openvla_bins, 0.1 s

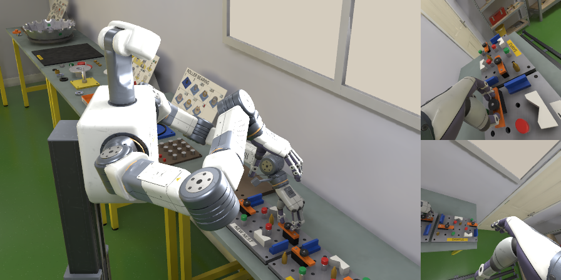R 168 88 1330, 1 89 45, 100 -1 0, 96, tips 15 -12 123, 21 106 124, 4 106 125, -13 107 122, -28 104 102. L 276 298 1789, 0 90 44, -66 -33 68, 36, tips 15 -21 124, 24 -72 126, 6 -72 125, -10 -40 66, -21 -38 59. Base. Camera 1126, -1 -90 -44

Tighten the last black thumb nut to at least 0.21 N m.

128 128 128 128 128 128 255 128 128 128 128 128 128 128 128 128 128 128 128 128 128 128 128 127 128 128 97 112 96 128 128 128 128 128 128 128 128 128 128 128 128 128 127 129 128 128 128
